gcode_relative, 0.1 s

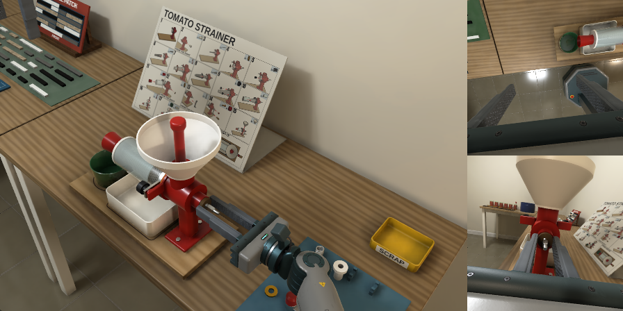R 588 -29 155, 1 100 0, 100 -1 0, 31. L 516 471 441, 0 0 -100, 0 -100 0, 128. Base. Camera 93 -508 888, 58 49 -65, 65 -76 2

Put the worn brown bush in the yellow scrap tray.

T1 G91 G1 X0.3 Y-3.6 Z0.0 A0.0 B0.0 C0.0 S20.7
